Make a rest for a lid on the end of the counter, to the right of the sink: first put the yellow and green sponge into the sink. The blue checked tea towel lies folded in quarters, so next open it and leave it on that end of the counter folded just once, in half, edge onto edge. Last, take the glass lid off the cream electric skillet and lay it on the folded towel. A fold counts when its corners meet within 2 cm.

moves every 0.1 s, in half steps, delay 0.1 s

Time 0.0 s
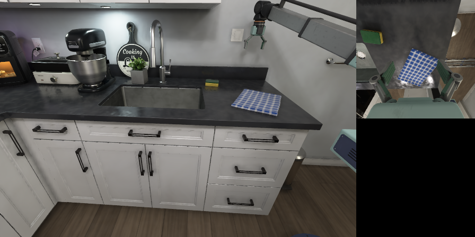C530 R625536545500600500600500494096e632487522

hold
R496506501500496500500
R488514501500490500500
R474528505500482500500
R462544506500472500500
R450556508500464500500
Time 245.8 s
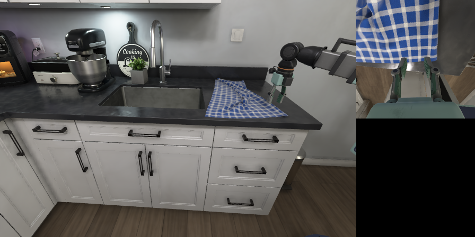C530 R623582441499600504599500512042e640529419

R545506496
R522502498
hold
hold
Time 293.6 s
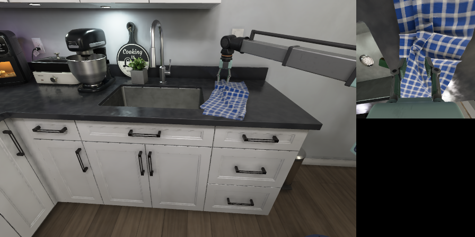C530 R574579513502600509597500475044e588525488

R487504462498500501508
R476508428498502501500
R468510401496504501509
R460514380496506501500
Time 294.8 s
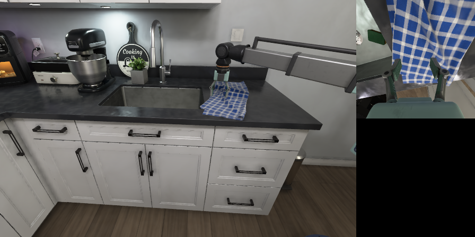C530 R557586464501600503595500469068e576531448

R490564451
R497556476
R499544488
R501530496
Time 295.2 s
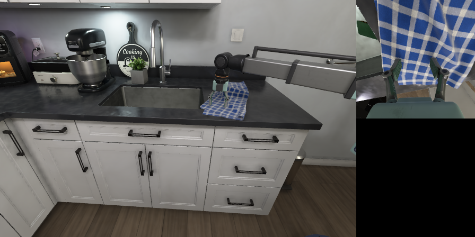C530 R556596456501600502595500469068e575539440

hold
hold
hold
R508506492500496500500
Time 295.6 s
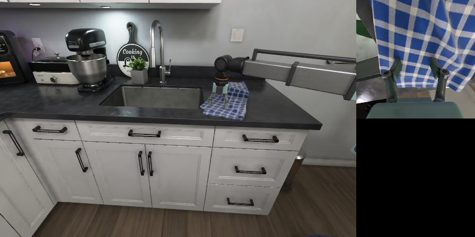C530 R556598456500600502595500469069e575542439

R516506483500494500500
R525506472500492500500
R529506469499490498500
R533506468499490498500
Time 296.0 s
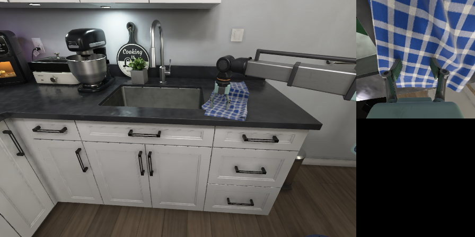C530 R558598453500600502596501471068e577542437

R533506468499490498500
R533506468499490498500
R532506466499490498500
R532506466499490498500
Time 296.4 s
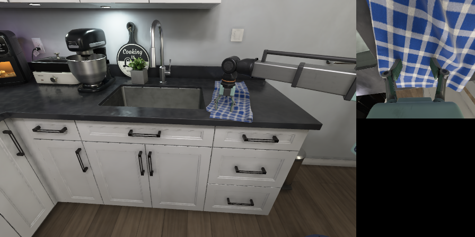C530 R563598448500600502597501477068e582542432

R533506468499490498500
R533506468499490498500
R529506471499490498500
R521506479
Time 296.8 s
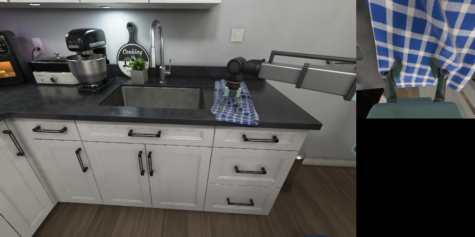C530 R567598443499600502598501482068e587542427

hold
hold
hold
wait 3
R502490499
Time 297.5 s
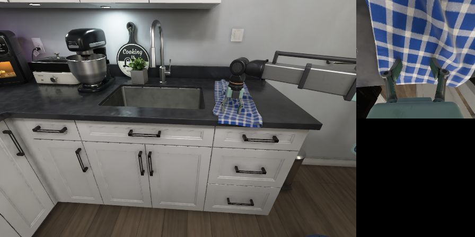C530 R569598441499600502599501484068e590542425

R498476501499502498493
R477468500500510500500
R452466501500518500486
R426476502501528502500
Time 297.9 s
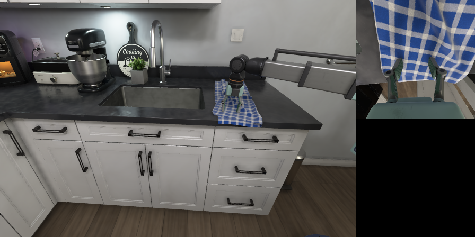C530 R568595441500600502598501482059e589540425

R411484502501534502494
R409490503501536504500
R417496501501532504500
R438508501501524502500
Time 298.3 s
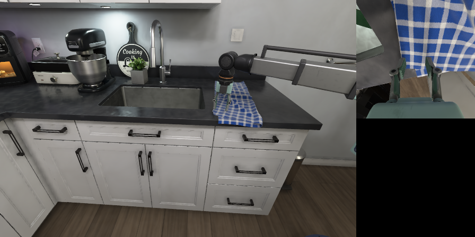C530 R554592441499600503593502464047e577537426

R461520501501516502500
R482530501
R494532500
R498524499
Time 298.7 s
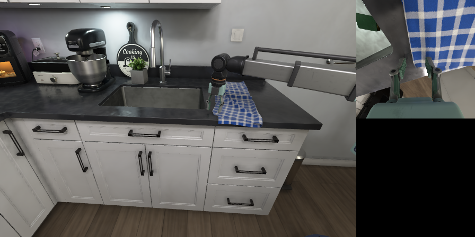C530 R548595441499600503590503456047e570538426

hold
hold
hold
R505504496501500502486
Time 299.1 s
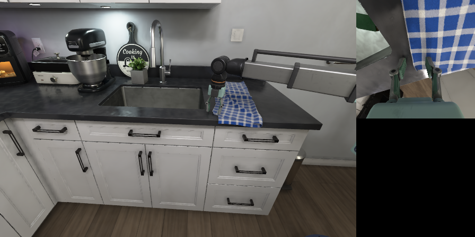C530 R548597441499600503590503456047e569541426

R511502495501500502475
R514502492502500508500
R516500491505500511465
R517502493506500515500
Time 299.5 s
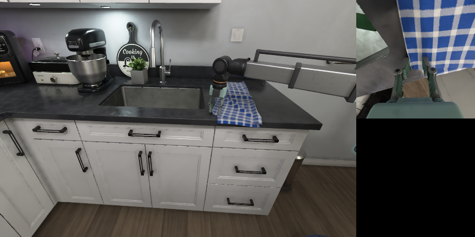C530 R549597440497600503590504456020e571541425

R517500493506500513494
R519502493504500505494
R517500493499498498500
R511500495498498492500
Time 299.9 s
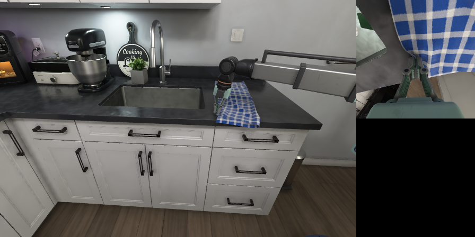C530 R552597439491599506589511456003e577541422

R506498498495500491500
R502498499495500491500
R500496500495500491495
R501488496
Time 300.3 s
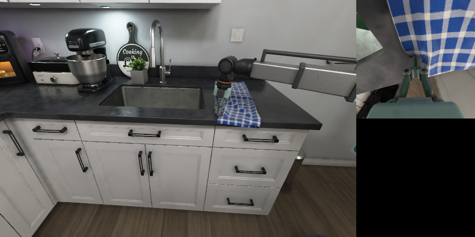C530 R553596439496600504590506456002e576540422

R504478491496500495500
R505470488496500495500
R507468488496500495500
R504478491498500494500
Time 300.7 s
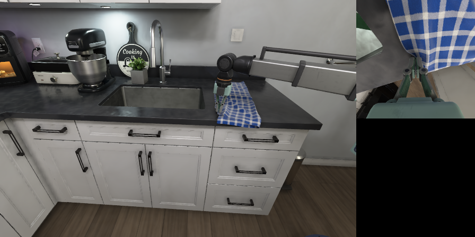C530 R553593437499600502590502456001e575538423

hold
hold
hold
hold
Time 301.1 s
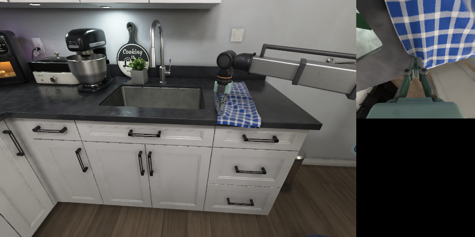C530 R554591436501600502590500456001e574535422

R502498491500494500500
R503498482500488500500
R504498470500482500500
R504498463500480500500
R504498462500478500500
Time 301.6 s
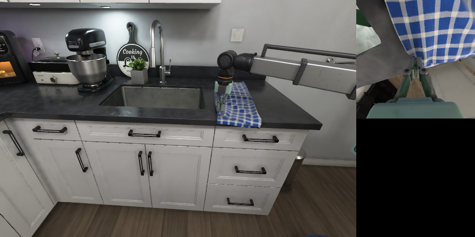C530 R554590434501600502592500461001e575535420

R504498462500478500500
R506498461498476501500
R504498462498476501500
R504496463498478501500
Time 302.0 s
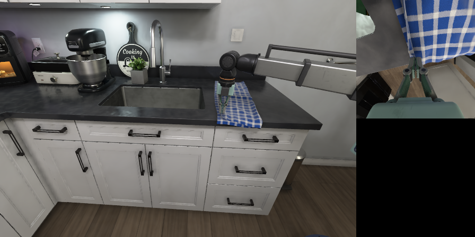C530 R555590428501600502596500472001e576535414

R504498470500480500500
R502498479
hold
hold
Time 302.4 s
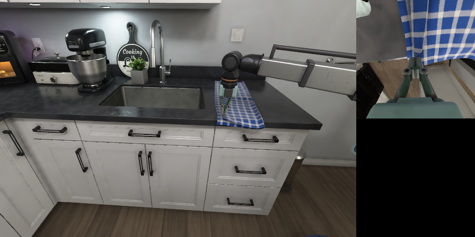C530 R555590423500600502599500483001e577534410

hold
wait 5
R498502501499500496500
R496504501499500490500
R490508501496498480500
